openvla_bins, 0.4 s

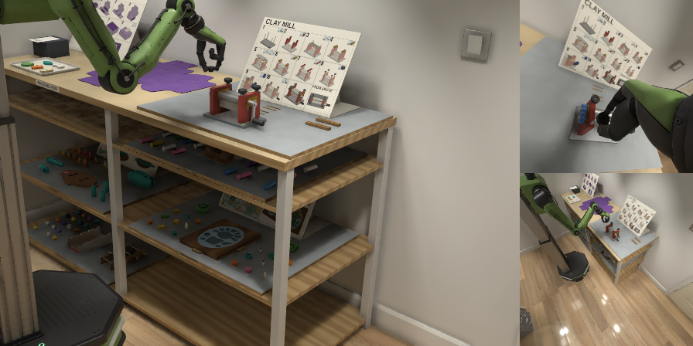R -152 -333 2036, -2 92 38, 88 -17 45, 12, tips 15 28 124, 15 65 125, 6 44 68, -9 40 59. Base. Camera 652, 3 -92 -38

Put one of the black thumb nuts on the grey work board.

103 183 125 126 129 129 0 127 124 129 127 131 129 128 128 125 128 130 126 128 128 128
